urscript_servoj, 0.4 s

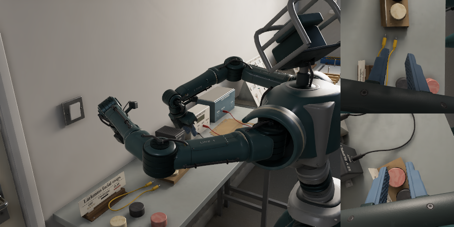R joints 105 -4 -113 68 -74 104 -15, 469 -36 1003, -9 -50 -86, -99 17 1, 28. L joints 92 55 -83 81 119 -90 -73, 501 261 1058, -9 -50 -86, -98 18 0, 28. Torso joints 409. Base. Camera -213 1041 1604, 55 -75 -37, -82 -58 -4
servoj([1.8314, -0.0689, -1.9745, 1.1832, -1.2868, 1.8115, -0.2620]) # right
rq_move(190) # right
servoj([1.6078, 0.9654, -1.4525, 1.4056, 2.0754, -1.5703, -1.2681]) # left
rq_move(191) # left
set_torso([0.409])
set_base([0.000, 0.000, 0.0000])

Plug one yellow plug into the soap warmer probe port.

set_base([0.006, 0.070, -0.0008])
